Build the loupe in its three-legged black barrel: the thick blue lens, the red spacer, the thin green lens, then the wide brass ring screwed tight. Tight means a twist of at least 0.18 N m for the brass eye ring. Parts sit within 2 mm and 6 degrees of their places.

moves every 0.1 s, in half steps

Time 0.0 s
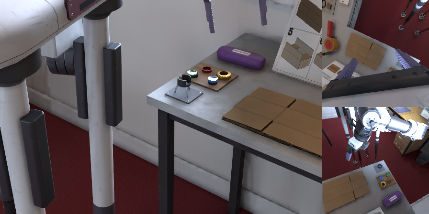C533 R544636542515593467401516503110e469618611

hold
B496502500
B486508500
B473516500
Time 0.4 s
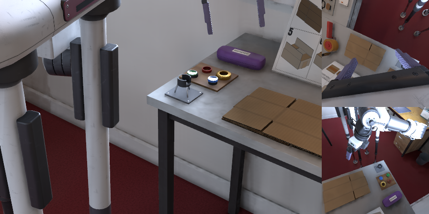C533 R541637540514593467401516503110e467618609

B460524500
B452529500
B448531500
B449531500
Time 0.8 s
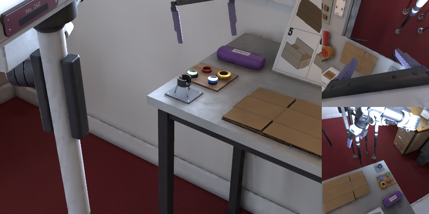C533 R522636526515593467401516503110e450618597

B454528500
B463522500
B476514500
B490506500
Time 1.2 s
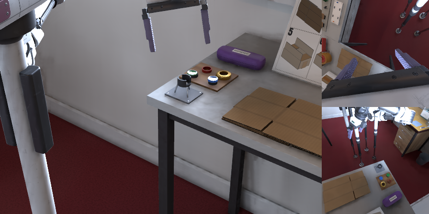C533 R508636517515593468401517503110e435618586

hold
hold
hold
hold
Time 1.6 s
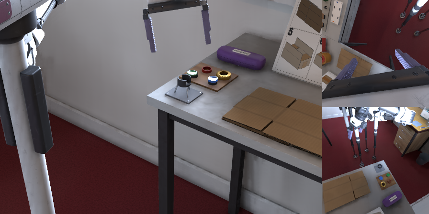C533 R509636517515593467401516503110e434618586

hold
hold
R504510513499484496500
R510520527494470492500
R513524532493462490500
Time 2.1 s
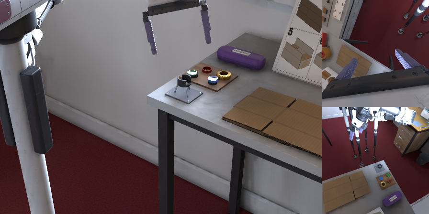C533 R510638520520592468402519492110e430619587

R512522531493462490500
R512520528494462489500
R512518528494462489500
R510518527493462490500
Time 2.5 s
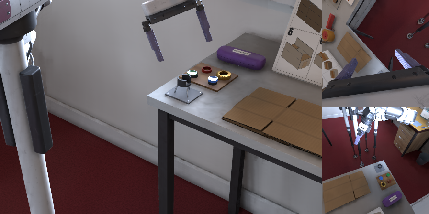C533 R512643526536589471410525465110e421621589

R509518525493462490500
R509518525493462490500
R509516525494462489500
R509516525494462489500
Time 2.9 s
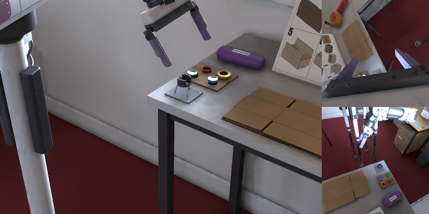C533 R514646531549585479425529441110e412621590

R509516525493462490500
R509516525493462490500
R510516524494462489500
R507516524494462489500
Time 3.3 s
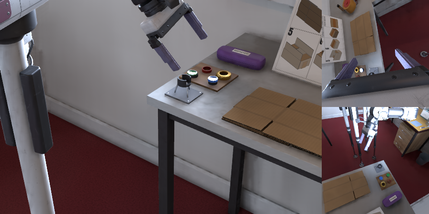C533 R516650536559580490446530422110e406619589

R507514524493462490500
R506514525493462490500
R507516524493462490500
R507516524496462490500
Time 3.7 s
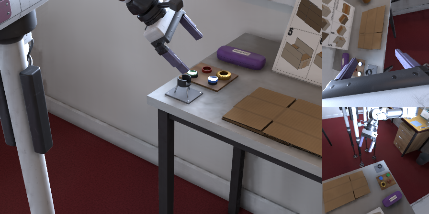C533 R518653541566575503471529409110e404617588

R507516524496462490500
R507514524493462490500
R507514524493462490500e518500501
R507514524494462489500
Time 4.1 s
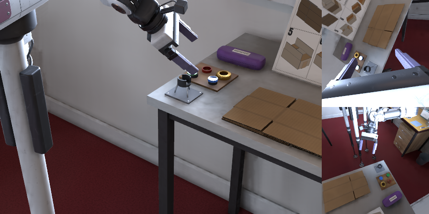C533 R519656546568571518499526403110e406615588

R506516525494462489500
R506516525493462490500
R506518525494462492500
R506518525494460492500
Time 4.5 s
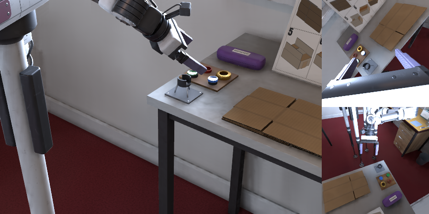C533 R521660551566567533527520406110e412615588

R506516525494460489500
R506516525494462489500
R506518525493462490500
R506520528494462492500
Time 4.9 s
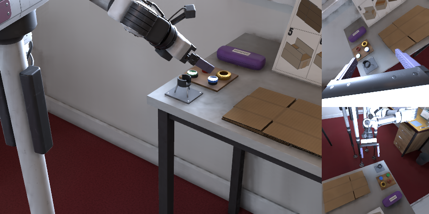C533 R522663556561564546550514415110e420616588

R506520528494462492500
R504520530494462489500
R506520531494462489500
R507522532493462490500
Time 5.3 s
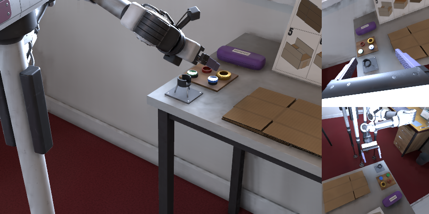C533 R523667562551563559572506431110e428619588

R509522531494464492500
R503514520497478494500
R501506507
R499500501500498500500
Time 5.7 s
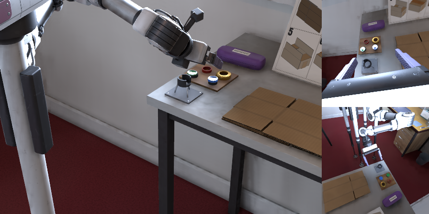C533 R524670567542563566585500447110e433621587

hold
hold
R509508517500500500460
R519520535500500500460
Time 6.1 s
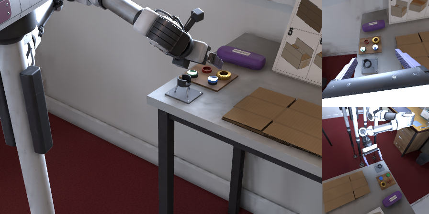C533 R525671568541563566585500447110e433622587

R530532555500500500460
R534538565
R539542575e497524506
R537548576500500500460e501526504
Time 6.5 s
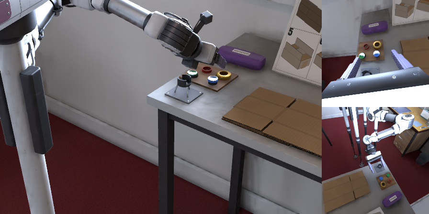C533 R532678581541563566585500448082e432626589

R532554562500498500464e507532504
R523558539e507532504
R513550518
R503538506
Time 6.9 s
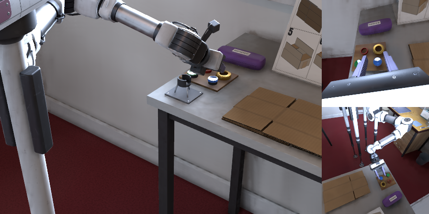C533 R536688590540563567586500448046e434632589

R500520500
hold
hold
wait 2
R500506500
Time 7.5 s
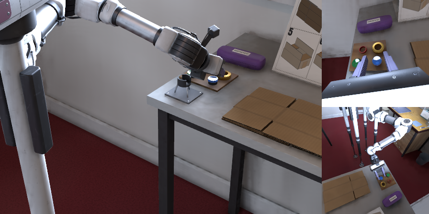C533 R537692590540563567586500448046e434634589

R500512500
R500516500
R500514500
R500510500
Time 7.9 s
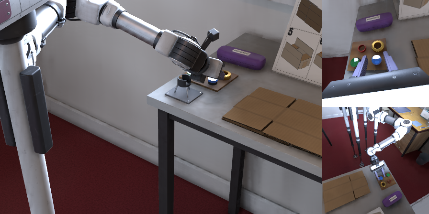C533 R537695590540563567586500448046e434636589

R500508500
R500506500
hold
hold
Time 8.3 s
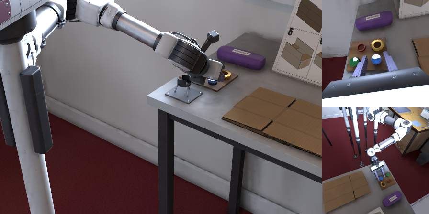C533 R537696590540563567586500448046e435636590

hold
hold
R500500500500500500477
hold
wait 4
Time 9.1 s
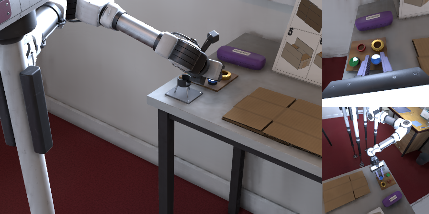C533 R537696590540563567586500448029e435636590

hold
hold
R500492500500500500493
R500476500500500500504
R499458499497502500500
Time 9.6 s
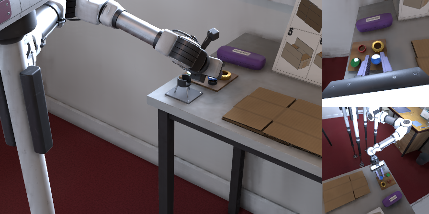C533 R537693590540563567586500448029e434635590

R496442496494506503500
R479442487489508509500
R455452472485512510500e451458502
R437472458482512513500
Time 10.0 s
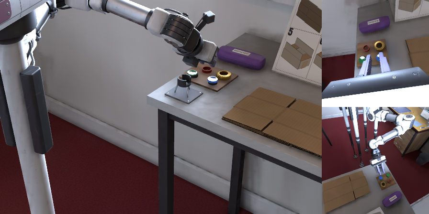C533 R530682586541570558582500443023e427628590

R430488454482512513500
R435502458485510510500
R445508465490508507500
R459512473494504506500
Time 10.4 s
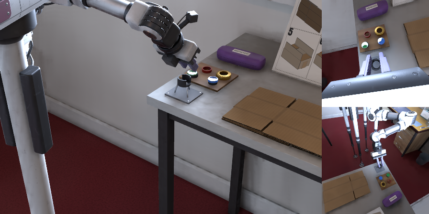C533 R518682578540578549578500437023e416626591

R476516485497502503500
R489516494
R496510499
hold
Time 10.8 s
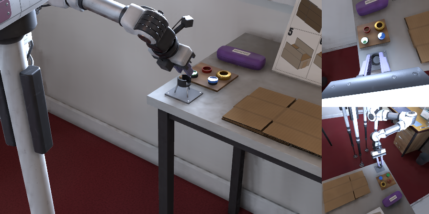C533 R516684576539578548577500437023e414627591

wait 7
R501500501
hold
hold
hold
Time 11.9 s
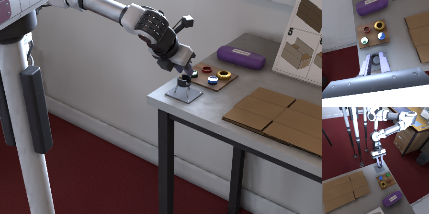C533 R516684577539578548577500437023e414627591

R514492508501498499523
R530488518506496497500
R547492529510492493500
R558500535514490491500
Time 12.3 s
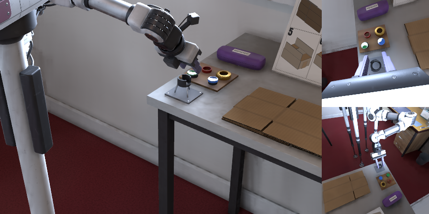C533 R521683580540576552579500439045e418627591

R568506542517488489500
R571510542517486489500
R557524533514488489500
R538536521511492491500
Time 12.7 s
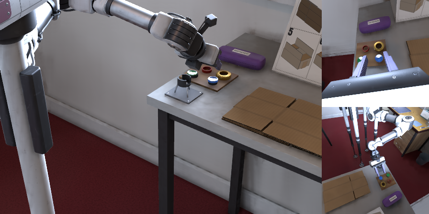C533 R535685588540567563585500447046e431630590

R518540513
R507532504e513514498
R501518501e503504500
Re504502499
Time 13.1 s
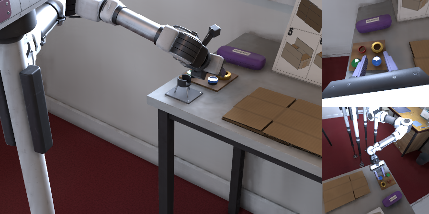C533 R537692590540564566585500448046e434634589

R499502499
hold
hold
hold
R500506500
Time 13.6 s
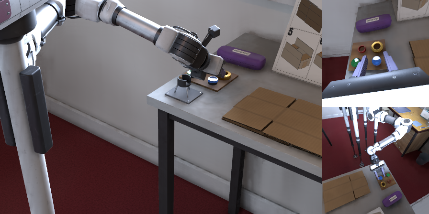C533 R537692589540564566585500448046e434634589

R499512501
R499514501
R499512499
R499510499
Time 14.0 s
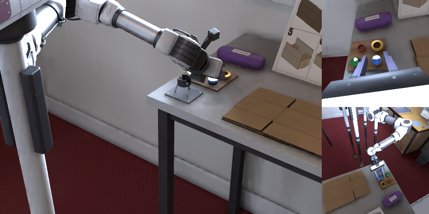C533 R537695589540564566585500448046e434635589

R500510500
hold
R500502500
hold
hold
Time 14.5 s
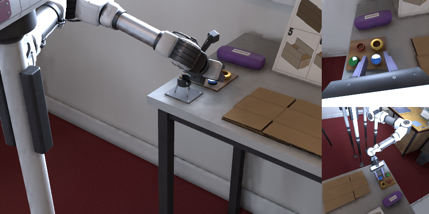C533 R537696589540564565585500448046e434636590

hold
R500500500500498500477
hold
R500500500500500500500
R500500500
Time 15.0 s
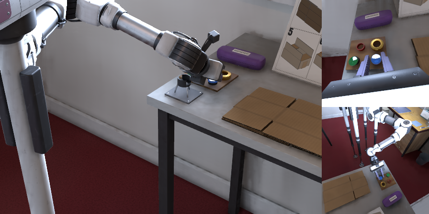C533 R536696589540564566586500448029e435636589

hold
hold
R500492500
R500476500500500500493
R499456499499502501504
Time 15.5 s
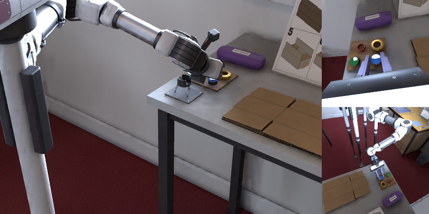C533 R537694589540564566586500448029e434635589

R496442496494504503500
R479442487489508509500e467460502
R453454473483512511500e451458502
R436472462482514513500
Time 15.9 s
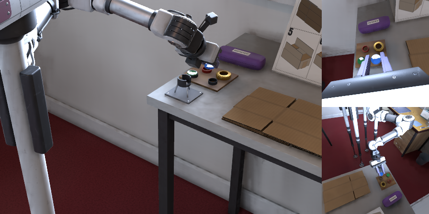C533 R532683586540570559583500444029e428627590

R429488458483512511500
R435502461485510510500
R445508468489508509500
R460512475
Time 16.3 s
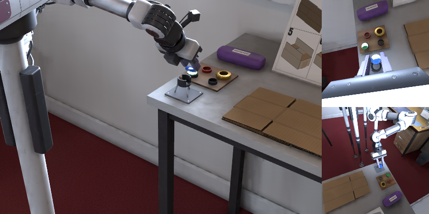C533 R519682579539579548578500437029e416625591

R476518485497502503500
R489516494
hold
R500502500
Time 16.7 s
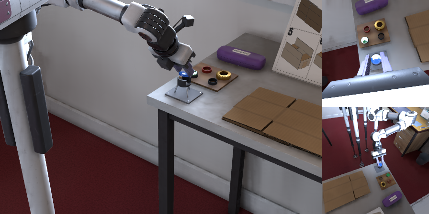C533 R515684577538580547577500436029e414626591

hold
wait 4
R499506499
R499510499
R500510500
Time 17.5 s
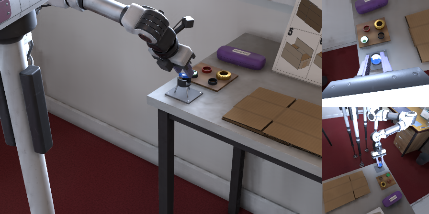C533 R515685577538580547577500437029e414627591

R500508500
R500506503
R501506504
R503506503
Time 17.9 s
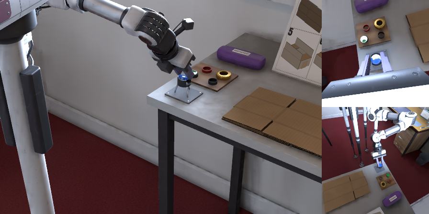C533 R516687577538580547577500437029e414628591

R501506499
R500506500503500497500
R500506500506500494500
R499506499507500493500
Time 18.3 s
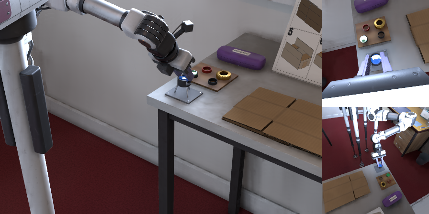C533 R516688577540578548577500436029e414629591

R499506499508500494500
R500506500508500494500
R500506500506500494500
R501506499503500497500
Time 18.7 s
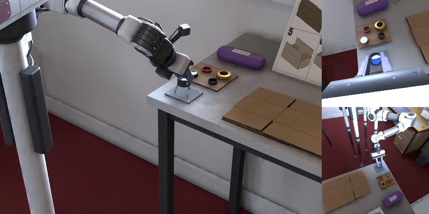C533 R515689577543573553577500437029e414630591

hold
hold
R500504500499502501517
hold
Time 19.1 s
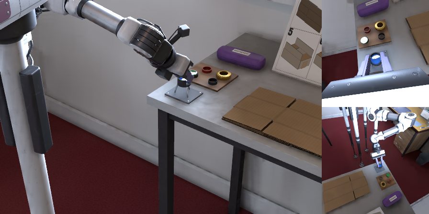C533 R515689577543573553577500437029e414630591

hold
hold
hold
R500502500499500499500
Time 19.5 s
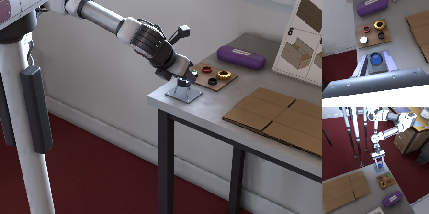C533 R516689577543573553577500436046e414630591

R500496500
R501480504500500500500
R507464513
R520466537504498499500
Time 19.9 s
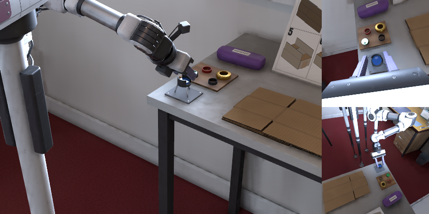C533 R516687577544573553577500436046e413628591

R537478562507496496500e506492500
R550492583510494493500e513500501
R554500593513494490500e521510501
R556506594513494490500e523518503
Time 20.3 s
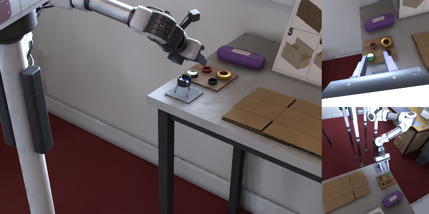C533 R525683593545567559579500439046e416628591

R552512587513494490500
R539530566511496491500
R524546541508498494500
R511548520
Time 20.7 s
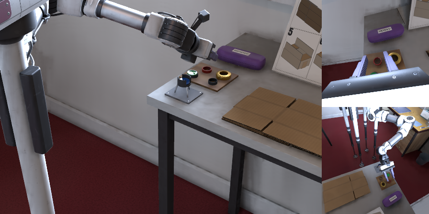C533 R533689608546560565581500442046e421634592

R503538506
R499522501
hold
hold
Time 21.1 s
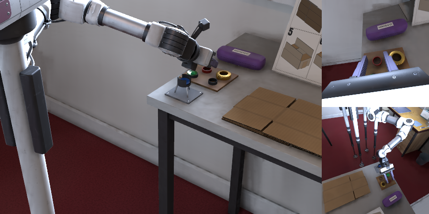C533 R534694608546560565581500442046e421638592

hold
hold
R501506499
R501512499
R501516499
